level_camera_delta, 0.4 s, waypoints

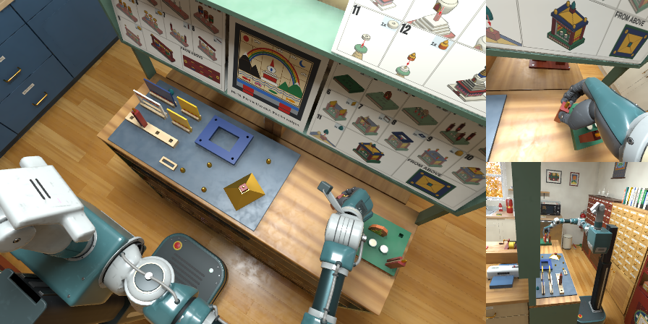R 242 859 243, -16 93 32, 88 -2 48, 15, tips 16 31 124, 23 61 125, 6 61 125, -10 43 56, -22 42 51. Base. Camera 1027, -4 92 39, 100 5 0

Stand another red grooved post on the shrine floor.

R526496498500552500486t502519494i499491497m500490496r500500500l501499501 B500500500
